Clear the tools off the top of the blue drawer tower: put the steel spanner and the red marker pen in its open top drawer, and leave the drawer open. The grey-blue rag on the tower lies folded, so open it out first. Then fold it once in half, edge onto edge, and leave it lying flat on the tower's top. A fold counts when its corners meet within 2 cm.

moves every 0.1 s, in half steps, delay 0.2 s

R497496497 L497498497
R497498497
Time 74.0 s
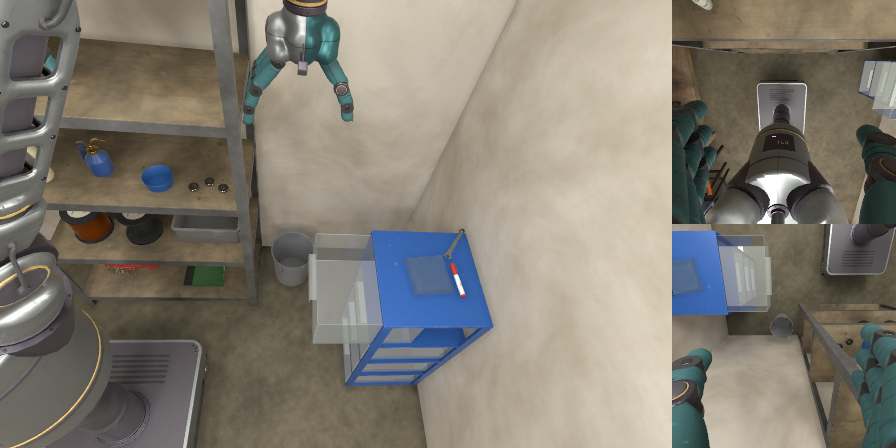C553 R496643436500600500400500496202t500381732i537616735m500616735r463616735e442527342 L341622422500600500600500505202t500620732i537383734m500383734r463383734e269516338

R497502497e502510505 L497504497e504508506
R497510497e502518505 L497512497e502516505
R497518497e502526505 L497520497e503524503
R497524497e503530503 L497524497e505528504
R497530497e503538503 L497530497e503534503
R497536497e502542505 L497536497e502540505
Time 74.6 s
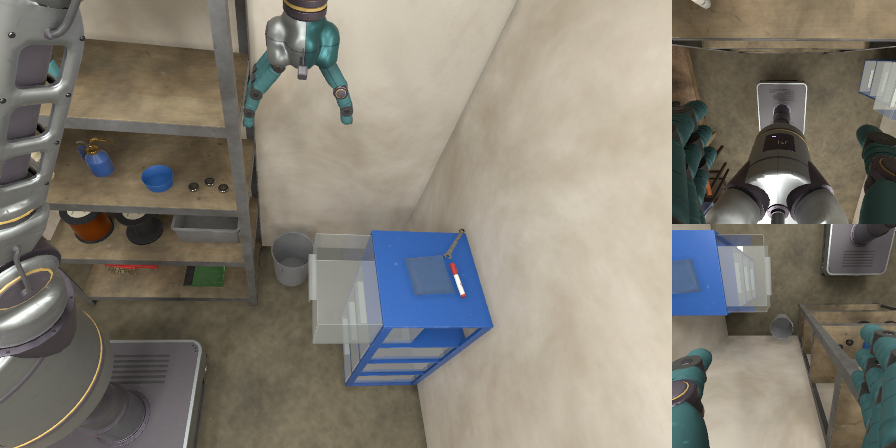C553 R496646435500600499400500496202t500381732i537616735m500616735r463616735e442529342 L341625422500600500600500505202t500620732i537383734m500383734r463383734e269519339

R496542498e504546506 L497544497e504542506
R496546498e504546506 L497550497e504542506
R497544497e504544506 L497546497e504542506
R497540497e502544505 L497540497e502542505
R497536497e502544505 L497536497e503542503
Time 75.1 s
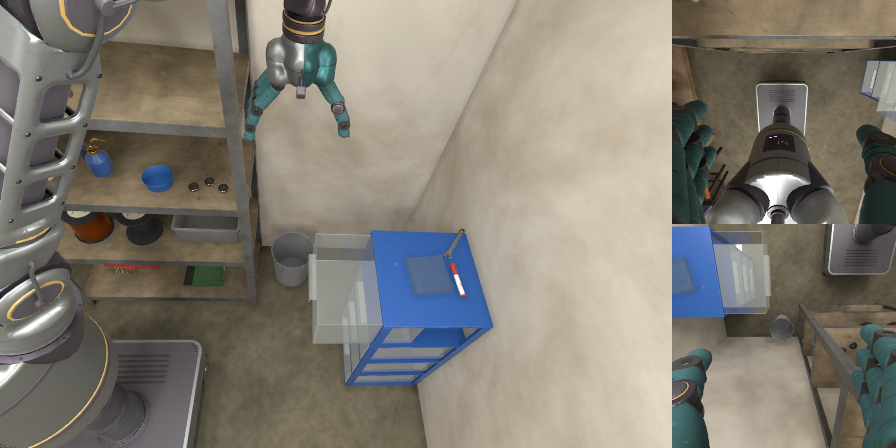C553 R496657435500600499400500496202t500381732i537616735m500616735r463616735e443540343 L341637422500600500600500505202t500620732i537383734m500383734r463383734e269529339

R497536497e503544503 L495538496e503542503
R497536497e503544503 L497538497e502542505
R499538497e502544505 L497540497e504542506
R498536499e502544505 L496538498e505542504
R496538498e502544505 L499538497e505542504
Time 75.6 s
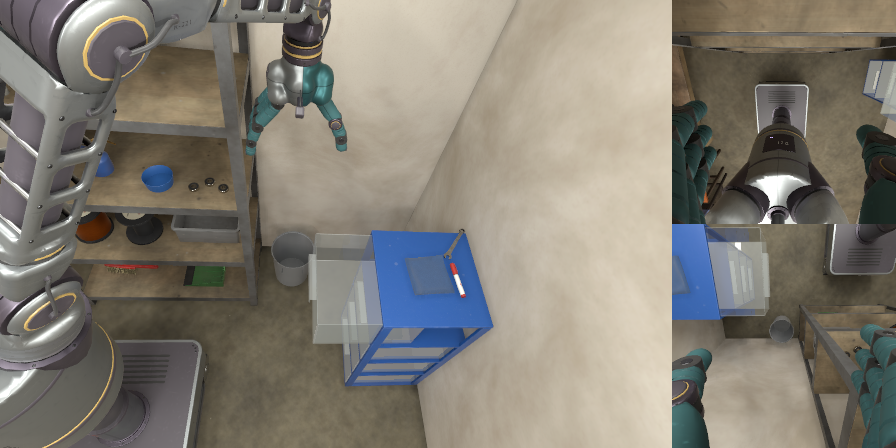C553 R496669435500600499400500496202t500381732i537616735m500616735r463616735e443551343 L341648422500600500600500505202t500620732i537383734m500383734r463383734e269540339

R497538497e503544503 L497536497e502542505
R497536497e503544503 L497536497e502542505
R500536496e502544505 L497540497e503542503
R497536497e502544505 L497540497e505542504
R496538498e503544503 L497538497e503542503
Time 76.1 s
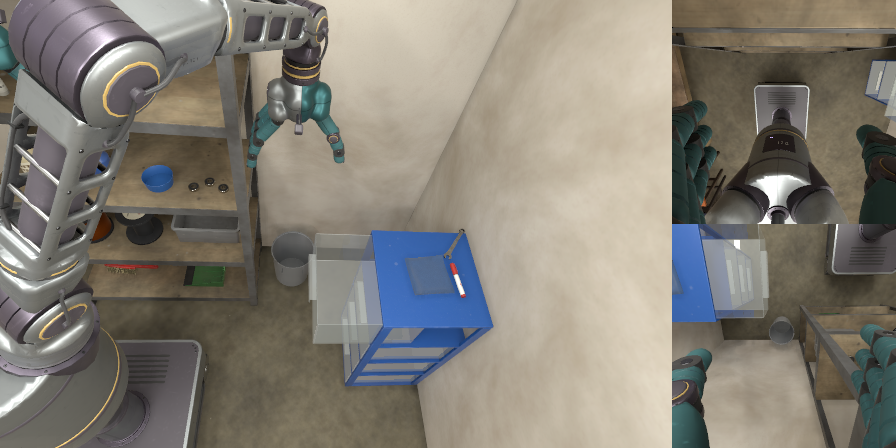C553 R496680435500600499400500496202t500381732i537616735m500616735r463616735e443562343 L341659422500600500600500505202t500620732i537383734m500383734r463383734e269552339

R497540497e503544503 L496538498e502542505
R497538497e502544505 L497540497e502542505
R497536497e502544505 L497538497e502542505
R498534499e503544503 L499536497e503542503
R499538497e504544506 L497540497e505542504
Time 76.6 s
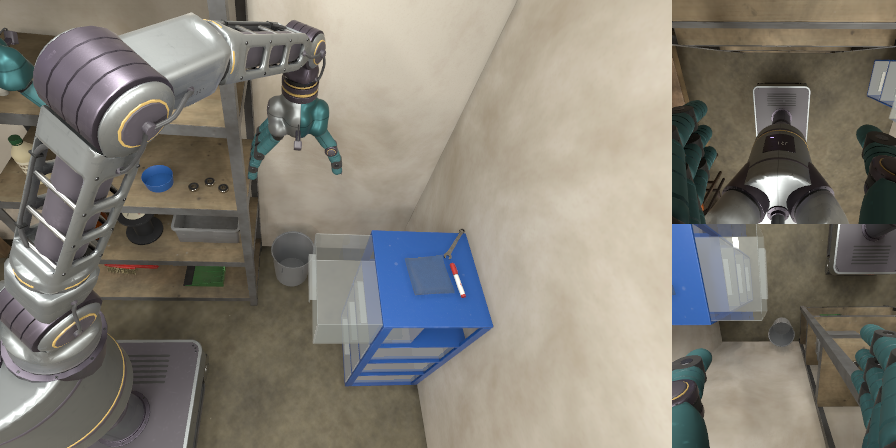C553 R496692435500600499400500496202t500381732i537616735m500616735r463616735e443574343 L341671422500600500600500505202t500620732i537383734m500383734r463383734e269563339

R497538497e502544505 L497540497e505542504
R497536497e503544503 L497538497e503542503
R497536497e503544503 L497538497e502542505
R499536497e502544505 L497536497e502542505
R496538498e502544505 L498538499e504542506
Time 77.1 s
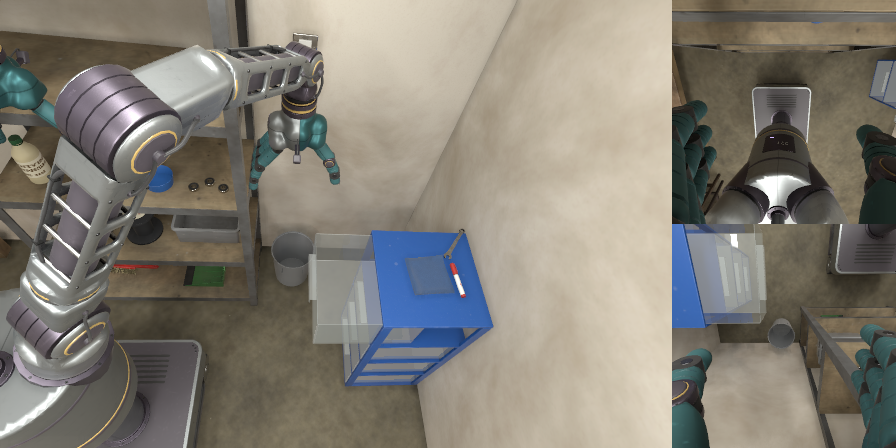C553 R496703435500600499400500496202t500381732i537616735m500616735r463616735e443585343 L341682422500600500600500505202t500620732i537383734m500383734r463383734e269574339

R496538498e502544505 L498538499e505542504
R499538497e503544503 L497540497e503542503
R499536497e503544503 L497538497e503542503
R497538497e502544505 L497538497e502542505
R496538498e502544505 L499540497e502542505
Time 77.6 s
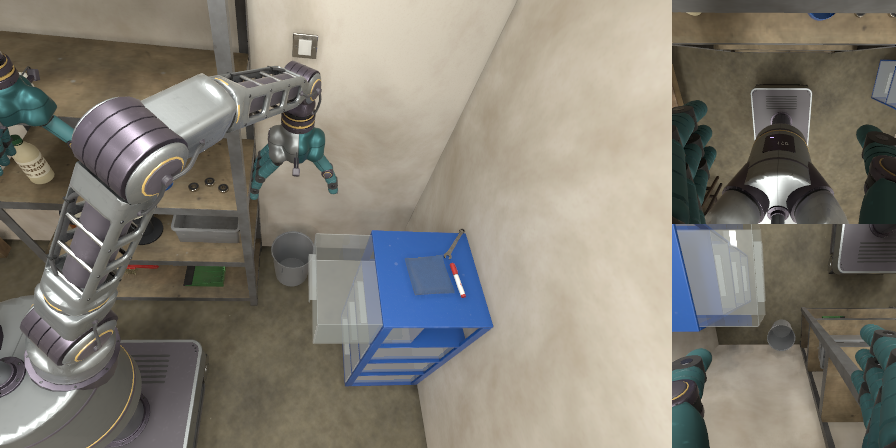C553 R496714436500600499400500496202t500381732i537616735m500616735r463616735e443596343 L341693422500600500600500505202t500620732i537383734m500383734r463383734e269585339

R496538498e503544503 L497540497e503542503
R499538497e503544503 L497538497e503542503
R499536497e503544503 L497536497e503542503
R497536497e502544505 L498538499e503542503
R497534497e501544503 L498536499e503542503
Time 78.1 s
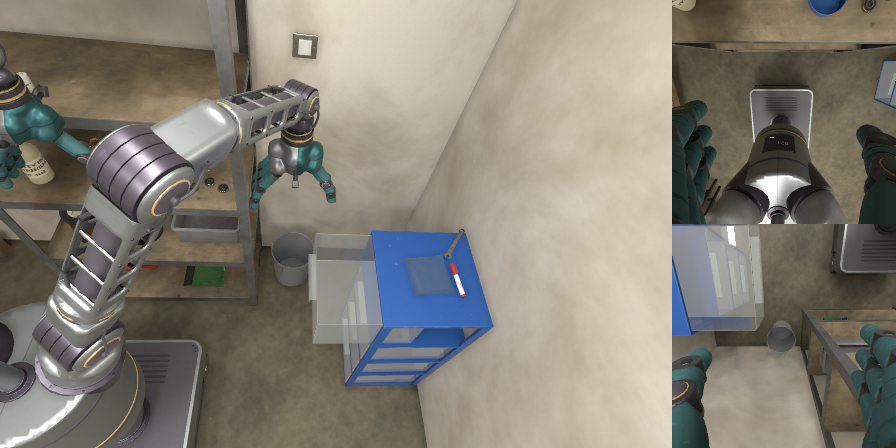C553 R496725435500600499400500496202t500381732i537616735m500616735r463616735e443607343 L341704422500600500600500505202t500620732i537383734m500383734r463383734e269597339

R497530497e501544503 L497532497e503542503
R499524497e501540503 L497524497e501540503
R499516497e500530504 L499518497e501528503
R497508497e502518505 L499510497e503516503
R496502498 L499504497
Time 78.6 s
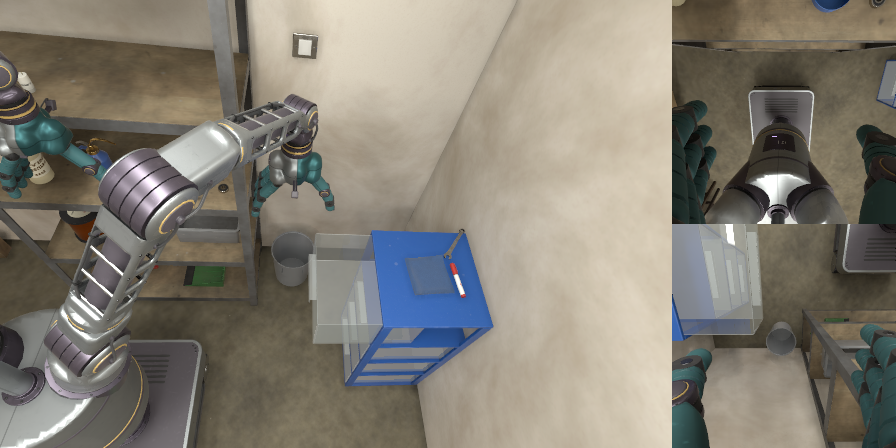C553 R496735435500600500400500496202t500381732i537616735m500616735r463616735e443618342 L341714422500600500600500505202t500620732i537383734m500383734r463383734e269608339

R499500497
hold
hold
hold
hold
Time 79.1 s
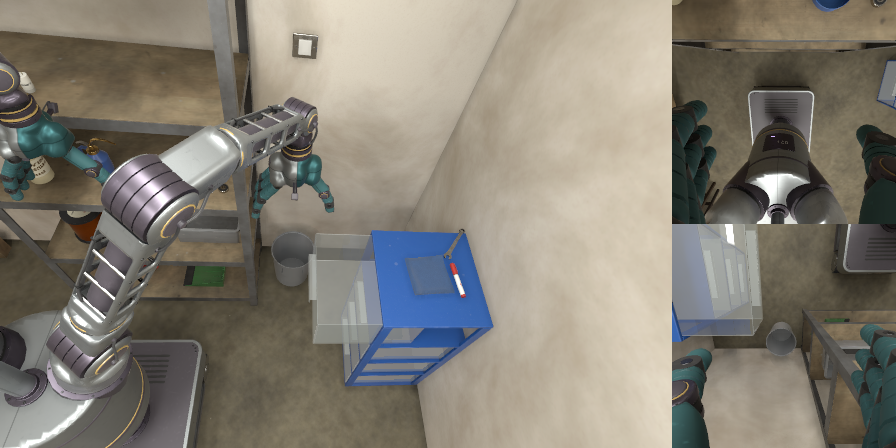C553 R496736435500600499400500496202t500381732i537616735m500616735r463616735e443620342 L341715422500600500600500505202t500620732i537383734m500383734r463383734e269610339

Ri500506498r500506498
Ri500519492r500519492
Ri500527487r500527487
Ri500535479r500535479
Ri500526483r500526483
Ri500519486r500519486
Ri500510492r500510492
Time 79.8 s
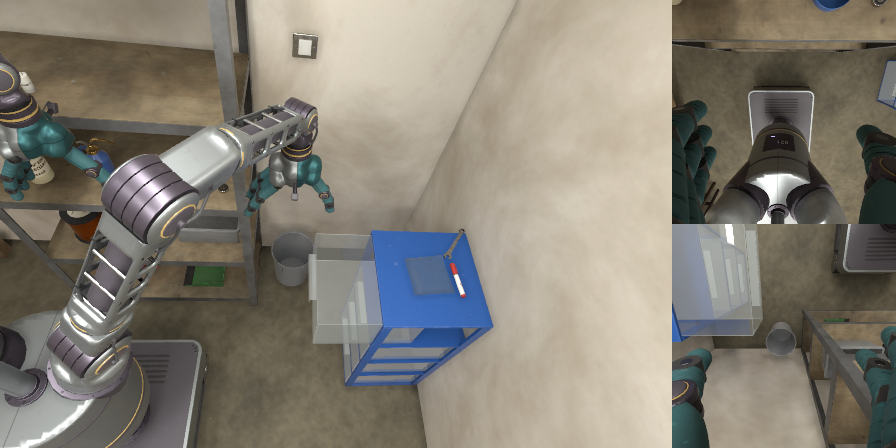C553 R496736435500600499400500496202t500381732i537644722m500616735r463644722e443620342 L341716422500600500600500505202t500620732i537383734m500383734r463383734e269610339

hold
R501496498t500502500m500499500
R533502499505506498500t500508500m500493500
R575512502510516498500t500512500m500488500
R603518503514520497500t500511500m500489500
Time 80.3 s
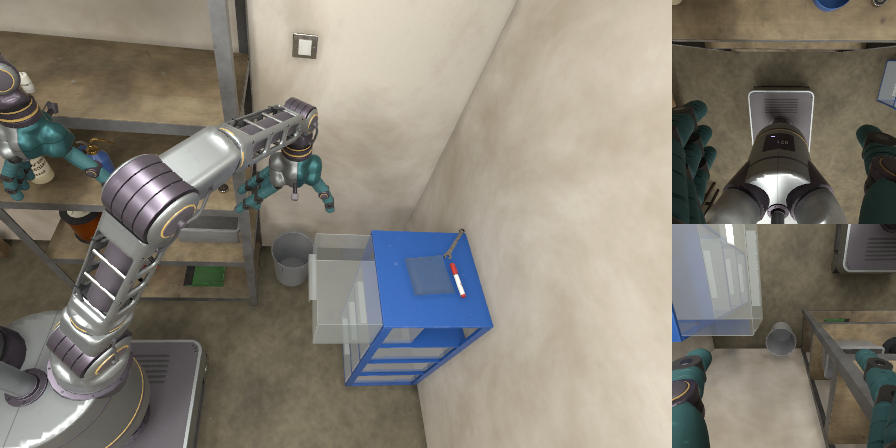C553 R496736435500600499400500496202t500381732i537664707m500616735r463664707e443620343 L341716422500600500600500505202t500620732i537383734m500383734r463383734e269610339

R610518503517522496500t500508499m500489499
R608516502518522494500t500507499m500489499
R606514502516520494500t500506500m500489500
R606516502516520494500t500507500m500488500
R606518502517522492500t500507500m500487500
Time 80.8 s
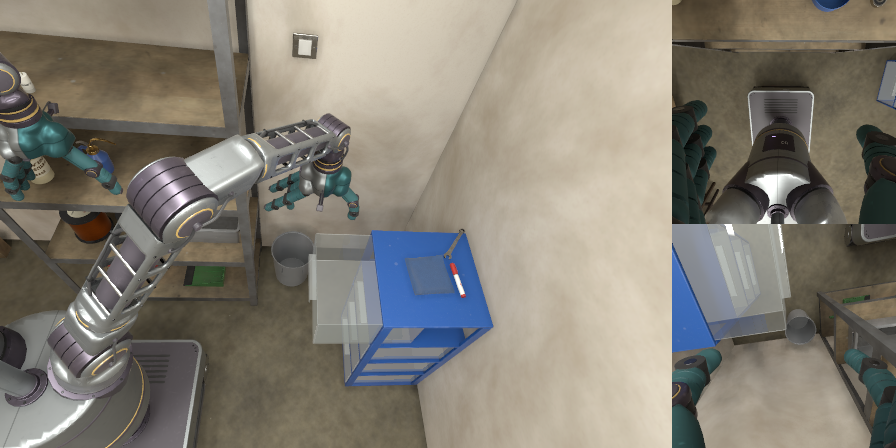C553 R521741437502599510401500513173t500396732i537664707m500598734r463664707e450625347 L341716422500600500600500505202t500620732i537383734m500383734r463383734e269610338

R605518503517522492500t500508500m500488500
R605514503517520492500t500508500m500488500
R606516502517520492500t500509499m500487500
R606520502517522492500t500509499m500488500
R605522503517522490500t500509500m500488500
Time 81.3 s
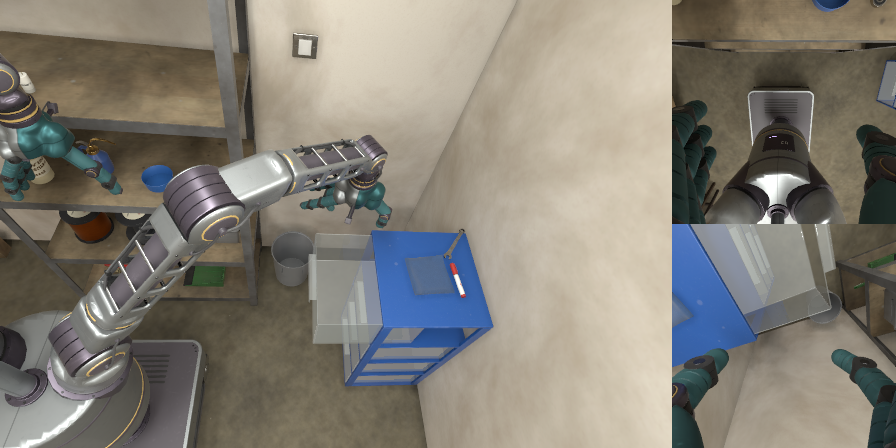C553 R550747439507597521405500532145t500406732i537664707m500579734r463664707e460634352 L341716422501600500600499505202t500620732i537383734m500383734r463383734e269610338

R602522504515522489500t500510500m500488500
R601524502516524487500t500510500m500488500
R601526502516526487500t500511500m500488500
R601528502515528485500t500511500m500488500
R601530504515528485500t500510500m500488493
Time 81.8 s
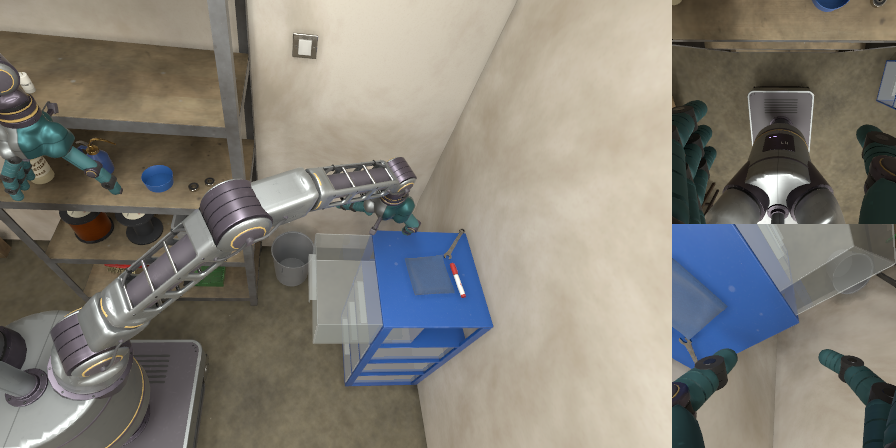C553 R581754440519593531415499553109t500421732i537664707m500559734r463664707e474649357 L341716422501600500600499505202t500620732i537383734m500383734r463383734e269610338

R599532503515526485500t500511500m500489488
R600532501513526486500t500512500m500496493
R599532503514528487500t500512500m500498495
R600532506515528485500t500512500m500500498
R601532502513528484500t500512496
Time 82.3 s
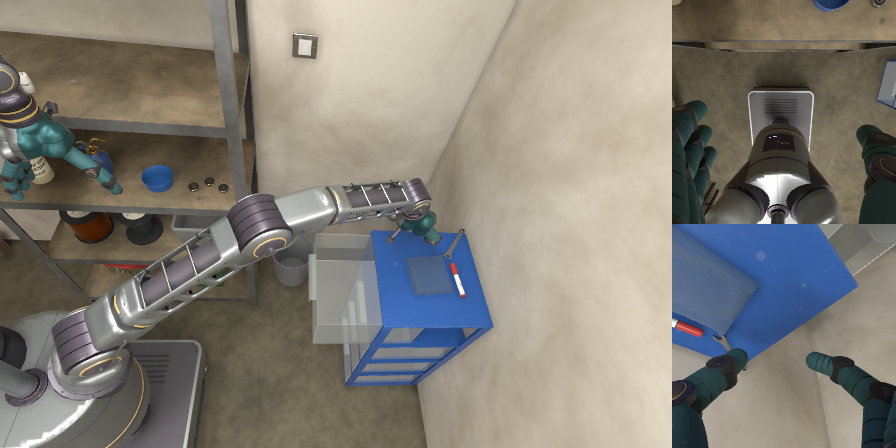C553 R607763441533588534429499570079t500435732i537664707m500543725r463664707e482661361 L341716422501600500600499505202t500620732i537383734m500383734r463383734e269610338

R597530502513526484500t500512489
R564520503510518487500t500503500i500499501m500494498r500499501
R526506500t500499501i500499500m500500499r500499500
R502490501503502493500t500503497m500499500
Rt500510495i500498502m500493498r500498502
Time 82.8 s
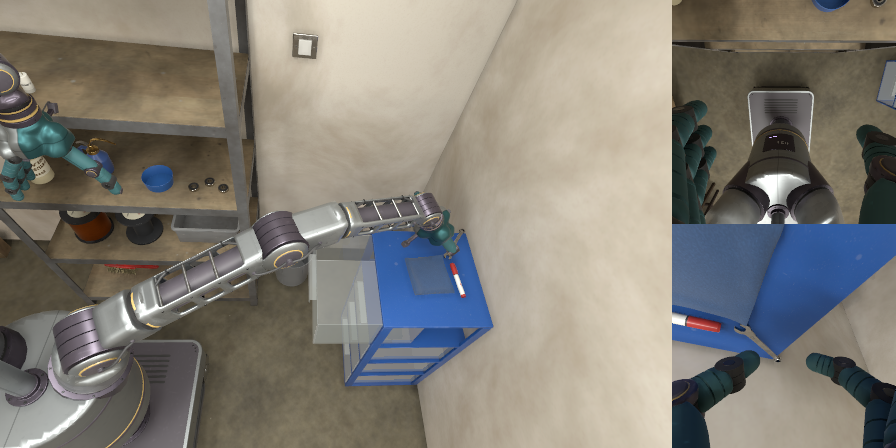C553 R632772443548581534447496585061t500451727i537664707m500540722r463664707e490682366 L341716422501600500600499505202t500620732i537383734m500383734r463383734e268610338

Rt500515494i500496503m500485495r500496503
R498498499t500500495i500507494m500503501r500507494
Rt500495499i500506494r500506494
R499494497t500494497i500510491r500510491
Ri500504496r500504496
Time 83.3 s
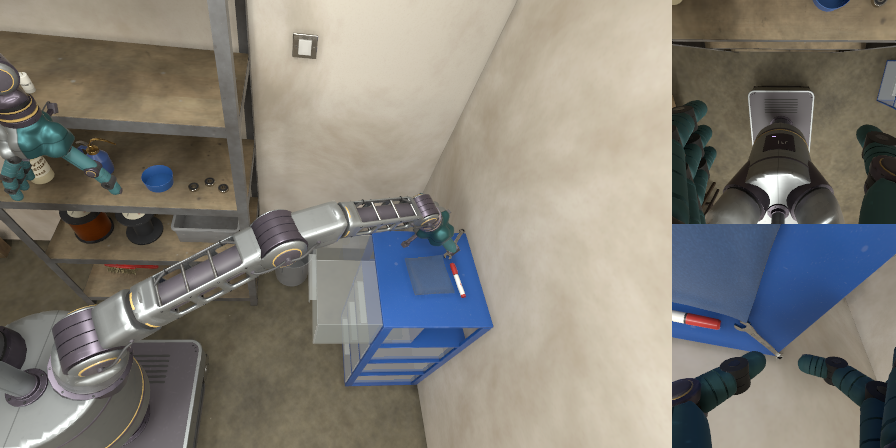C553 R632771443550580534447496585042t500461722i537655715m500531719r463655715e490680366 L341716422500600500600500505202t500620732i537383734m500383734r463383734e269610338

R497492497t500498499
Rm500501500
hold
R503502499
R519518502
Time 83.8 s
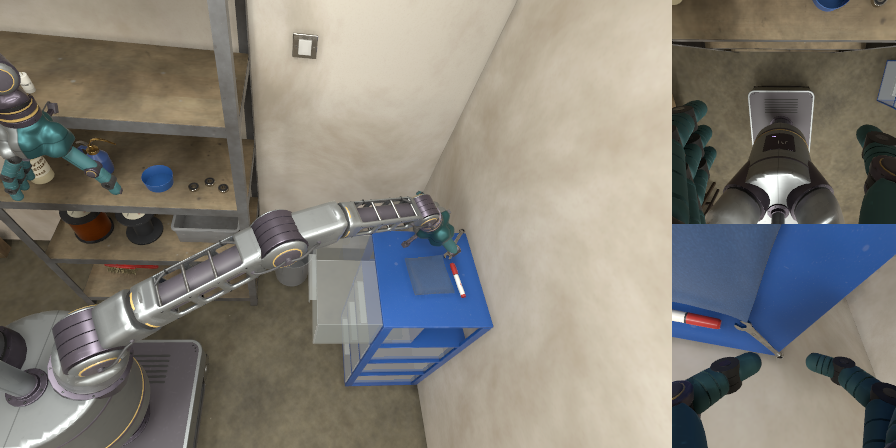C553 R632771443550580534447497585059t500455720i537664706m500542723r463664707e490680366 L341716422500600500600500505202t500620732i537383734m500383734r463383734e269610338

R532534503
R530540502
R522536500
R511530500
R503522499
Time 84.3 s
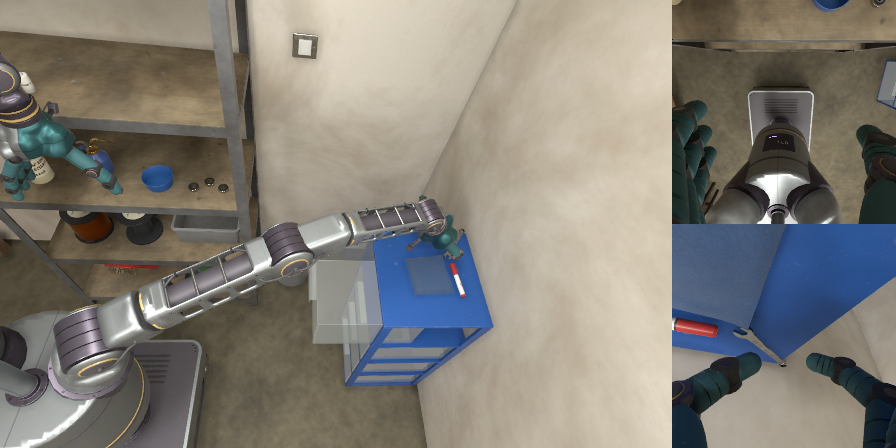C553 R638779443549581534447497585059t500455720i537664706m500543723r463664706e494694368 L341716422500600500600500505202t500620732i537383734m500383734r463383734e269610338

R499510497
R499498497
hold
hold
hold
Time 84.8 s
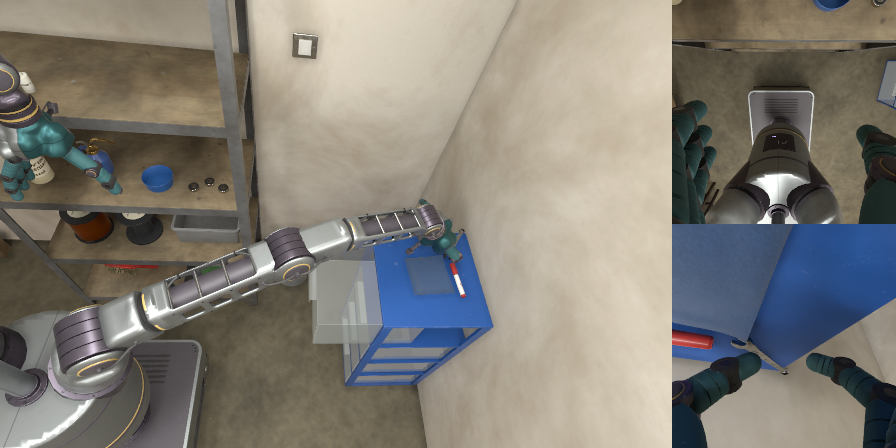C553 R640784444550580534447496585059t500455720i537664706m500543723r463664706e495699368 L341716422500600500600500505202t500620732i537383734m500383734r463383734e269610338

hold
R495492496
R493490495
hold
hold
hold
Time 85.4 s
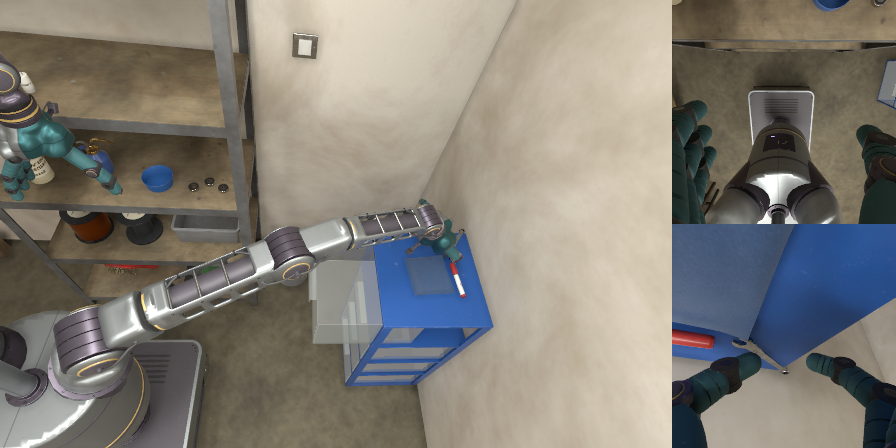C553 R639783444550580534447497585059t500455720i537664706m500543723r463664706e495697368 L341716422500600500600500505202t500620732i537383734m500383734r463383734e269610338

hold
R497496497
R497498497
R497500497
R496500498
R496498498
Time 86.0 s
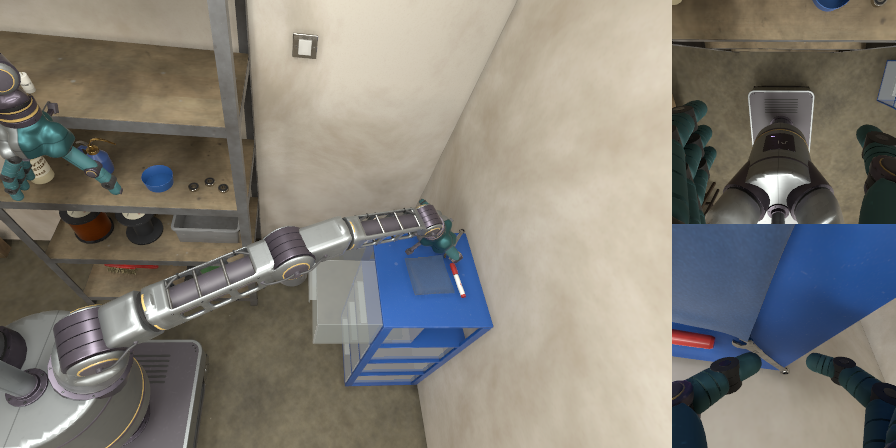C553 R639784444550580534447497585059t500455720i537664706m500543723r463664706e495698368 L341716422500600500600500505202t500620732i537383734m500383734r463383734e269610338

R496498498
R488500502
R476500511
R468498519
R466498518
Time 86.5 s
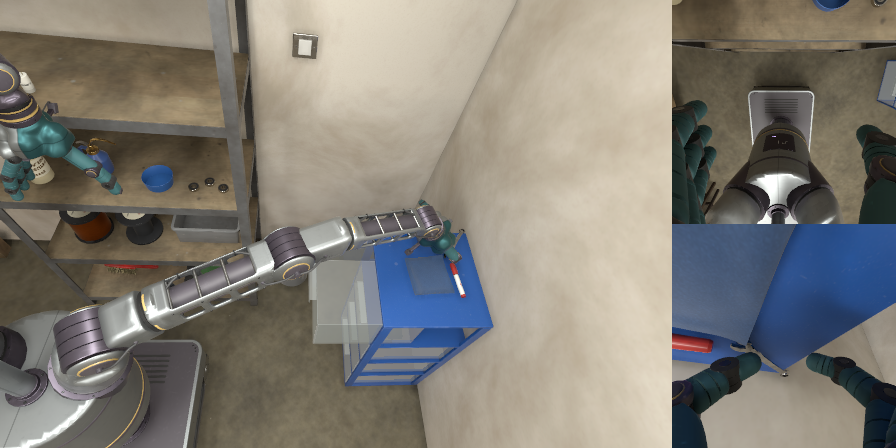C553 R639785444550580534447496585060t500455720i537664706m500543723r463664706e495698368 L341716422500600500600500505202t500620732i537383734m500383734r463383734e269610338

R468498515
R466500514
R461498514
R457498510
R449498507
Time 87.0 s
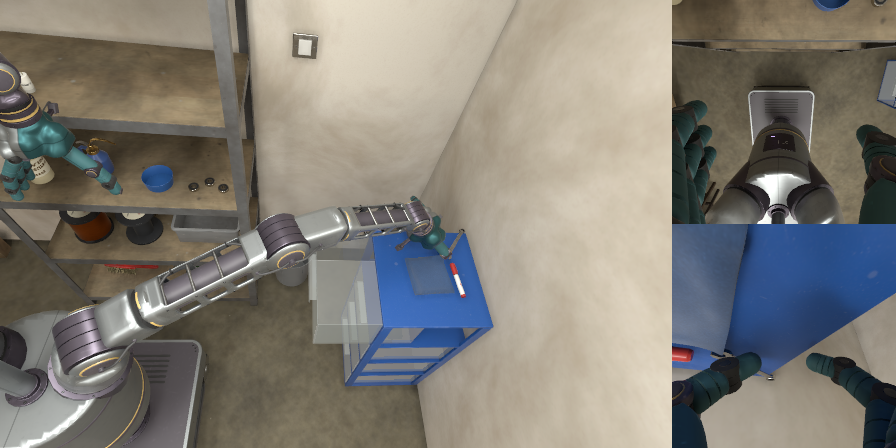C553 R631786449550579534447497585060t500455720i537664706m500543723r463664706e491688370 L341716422500600500600500505202t500620732i537383734m500383734r463383734e269610338

R445498501
R440500498
R440500498
R440500498t500500499
R440500498
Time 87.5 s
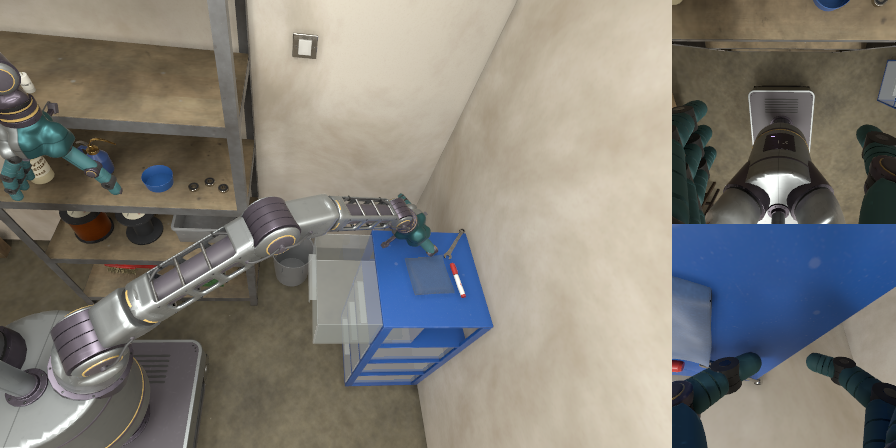C553 R618787451551579535447497585060t500455720i537664706m500543723r463664706e484673371 L341716422500600500600500505202t500620732i537383734m500383734r463383734e269610338

R439500496
R439500496
R440498498t500500501
R440500498
R441500496
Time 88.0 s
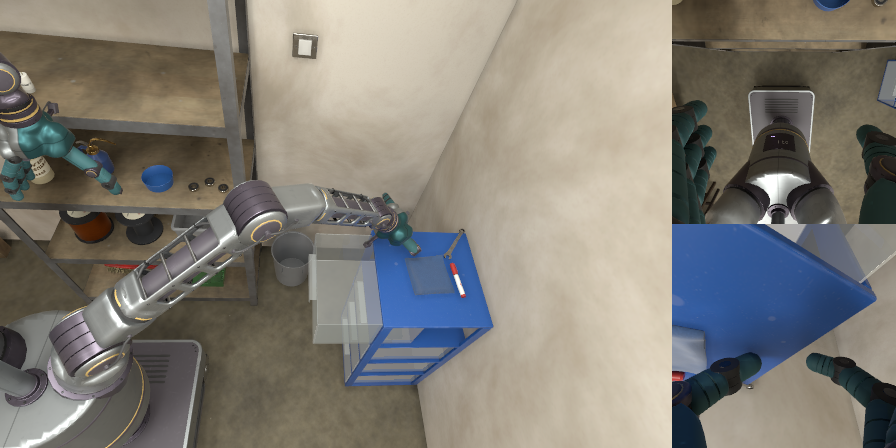C553 R602787450551579535447497585059t500455719i537664706m500543723r463664706e476660370 L341716422500600500600500505202t500620732i537383734m500383734r463383734e269610339

R440500498
R441500496
R440500498t500501500
R440500498t500501499
R442500497t500502499
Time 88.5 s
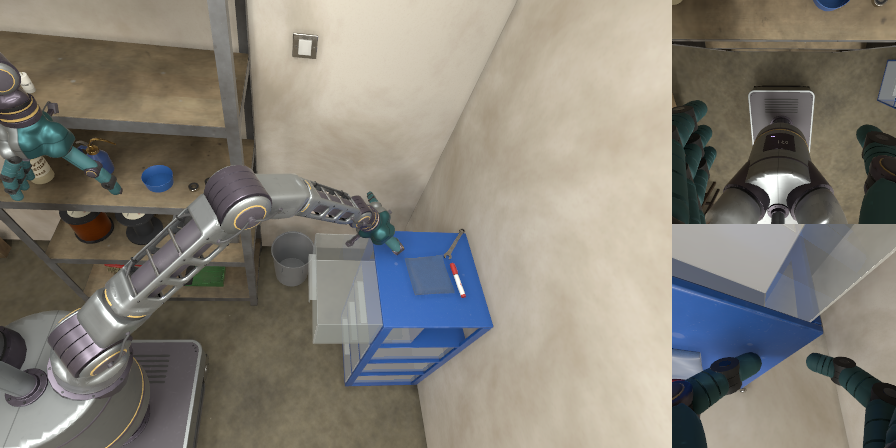C553 R586787450551579535447497585059t500455719i537664706m500543723r463664706e468651371 L341716422500600500600500505202t500620732i537383734m500383734r463383734e269610339

R458500497
Rt500501499
hold
R500498500
R499494497500500500500
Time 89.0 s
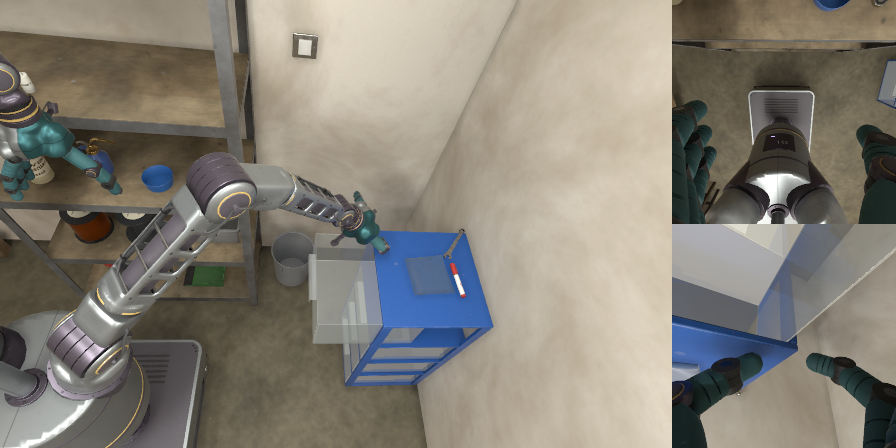C553 R575787450551579534447497585058t500457718i537664706m500543723r463664706e461645372 L341716422500600500600500505202t500620732i537383734m500383734r463383734e269610339

R516474498
R544446499502500501500
R575444497t500499502
R596468489t500498502
R606490486t500498502
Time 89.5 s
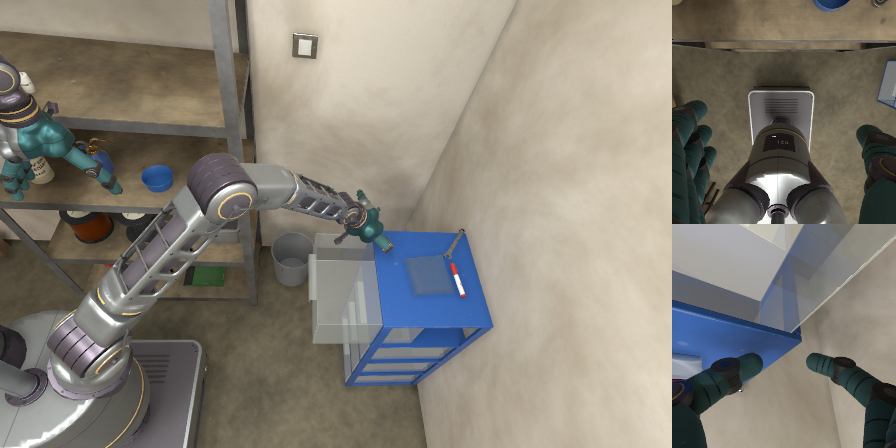C553 R579783450551579534447497585057t500457717i537664706m500543723r463664706e462645371 L341716422500600500600500505202t500620732i537383734m500383734r463383734e269610338

R608494485
R608492485
R609490483
R607490483
R605492484 L496498498
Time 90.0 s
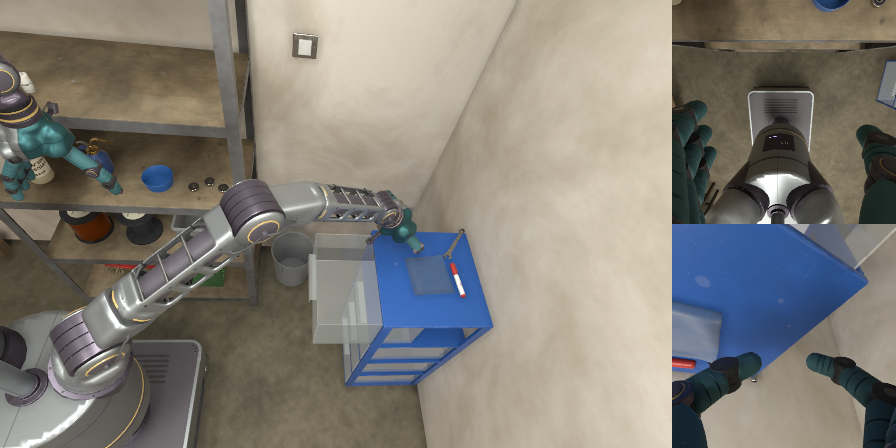C553 R609779447549581533447497585059t500455720i537664706m500543723r463664706e481664367 L341716422501600500600499505202t500620732i537383734m500383734r463383734e269610338

R595498486
R581508489
R561520494
R543530496
R525524498
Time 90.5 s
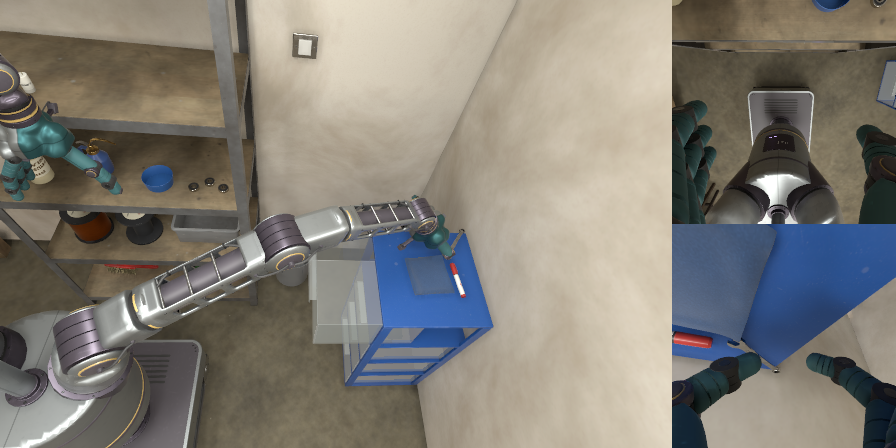C553 R632780444548581534447496585059t500455720i537664706m500543723r463664706e492686366 L341716422501600500600499505202t500620732i537383734m500383734r463383734e268610338

R510508498
L497496497
R496494498
hold
hold
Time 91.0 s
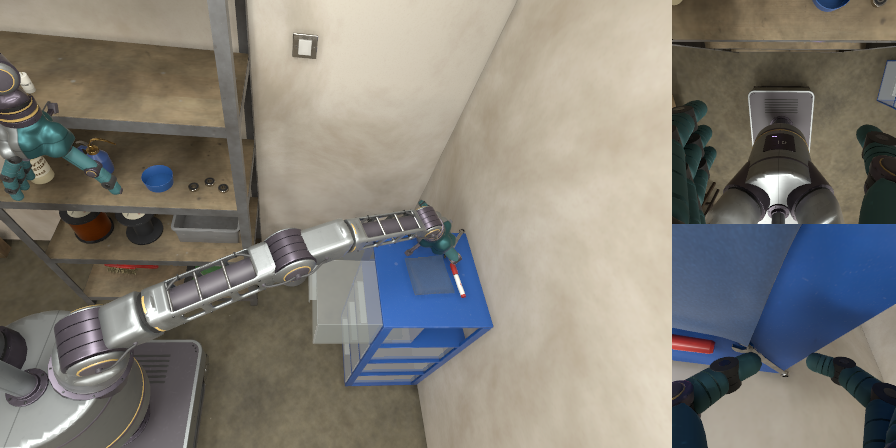C553 R639785443549580535447496585059t500455720i537664706m500543723r463664706e496697366 L341716422500600500600500505202t500620732i537383734m500383734r463383734e269610338

hold
R498494499
hold
R498494499
hold
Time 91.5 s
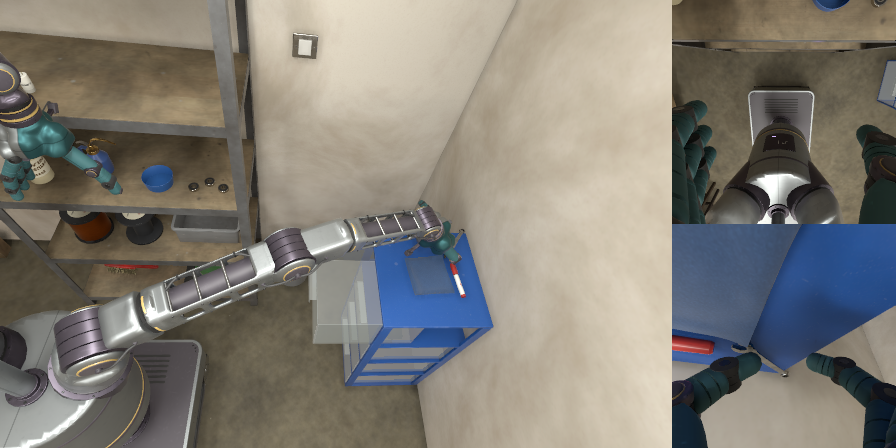C553 R639785443550579535447496585059t500455720i537664706m500543723r463664706e496697366 L341716422500600500600500505202t500620732i537383734m500383734r463383734e269610338

hold
R496498498
R496500498
R496504498
R497504497
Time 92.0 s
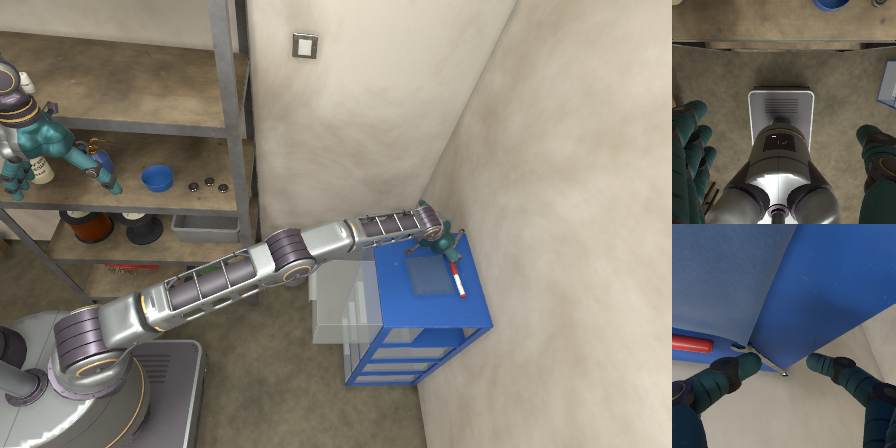C553 R639785444550580535447496585059t500455720i537664706m500543723r463664706e496698367 L341716422500600500600500505202t500620732i537383734m500383734r463383734e269610338

R497506497
R497494497
Rt500499500
hold
Rt500500499
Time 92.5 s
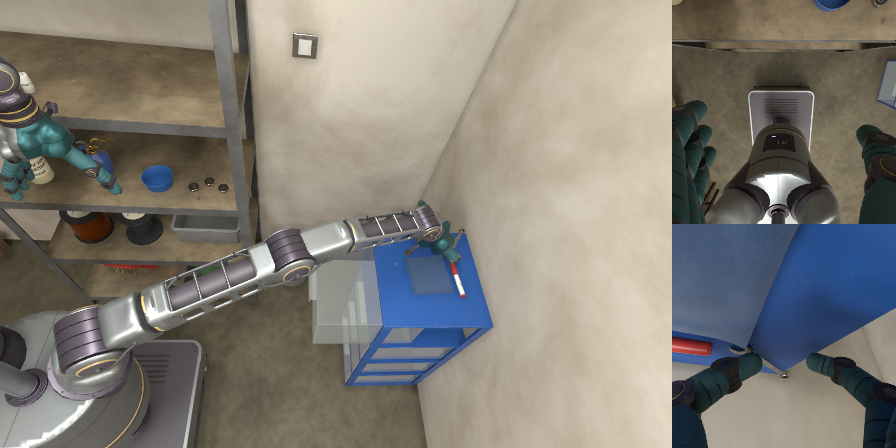C553 R639786444550579534447497585058t500456719i537664706m500543723r463664706e496698367 L341716422500600500600500505202t500620732i537383734m500383734r463383734e269610338

hold
Rt500499500
R497496497t500498501
R497498497
R496500498t500499501
hold
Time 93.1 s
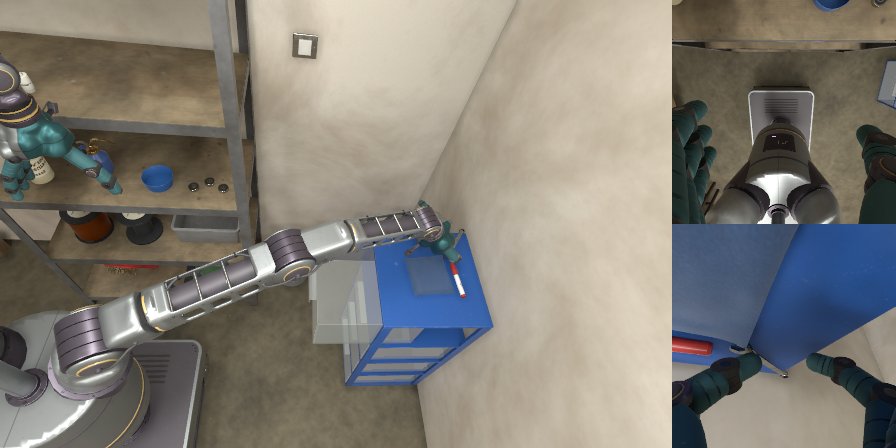C553 R639786444550579535447496585059t500456719i537664706m500543723r463664706e496698367 L341716422500600500600500505202t500620732i537383734m500383734r463383734e269610338

R491502501
R482500507500500500500
R472500514
R471498518
R470496515
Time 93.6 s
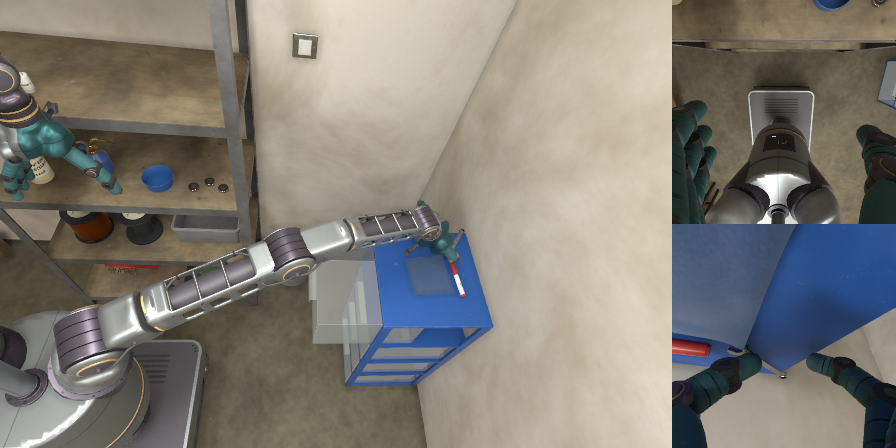C553 R638786445550579534447497585059t500455719i537664706m500543723r463664706e495696367 L341716422500600500600500505202t500620732i537383734m500383734r463383734e269610338

R470496515
R468498515
R467498512
R459498509t500501499
R450500505
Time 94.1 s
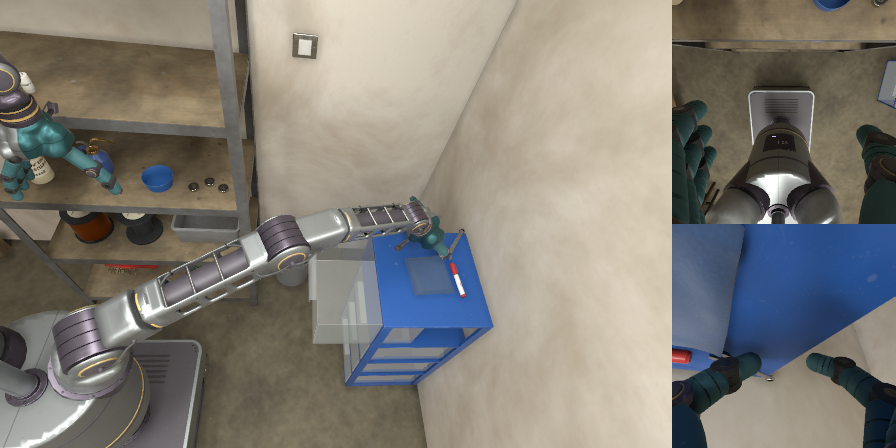C553 R631787449551579534447497585060t500455719i537664706m500543723r463664706e491687369 L341716422500600500600500505202t500620732i537383734m500383734r463383734e269610338

R440500503
R437498499t500501499
R438498498
R438498498
R439498496
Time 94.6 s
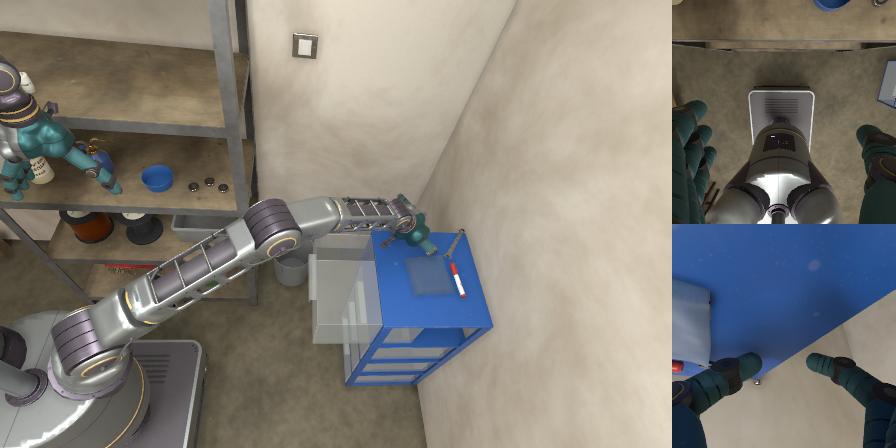C553 R617787451551578535447497585058t500456718i537664706m500543723r463664706e485673370 L341716422500600500600500505202t500620732i537383734m500383734r463383734e269610339

R438498498t500501500
R438498498
R441498496
R440498498
R439498496
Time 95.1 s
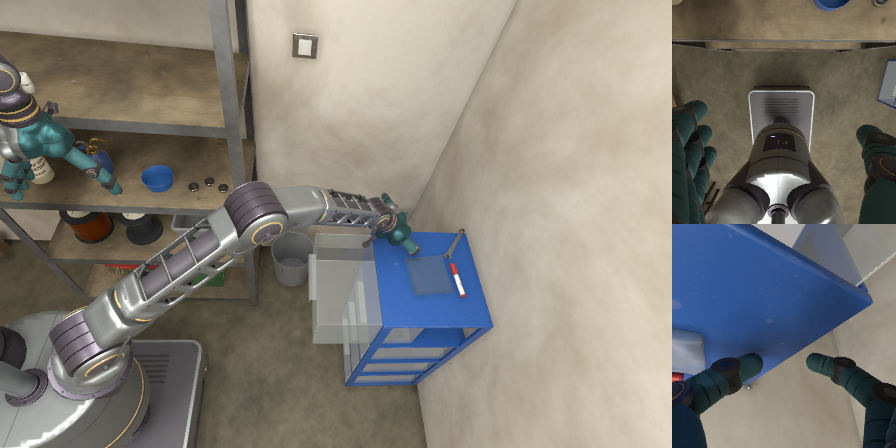C553 R601787451551578535447497585057t500458717i537664706m500543723r463664706e476660369 L341716422500600500600500505202t500620732i537383734m500383734r463383734e269610339

R438498498
R438500498t500501499
R440500498
R438500498t500501499
R451498499
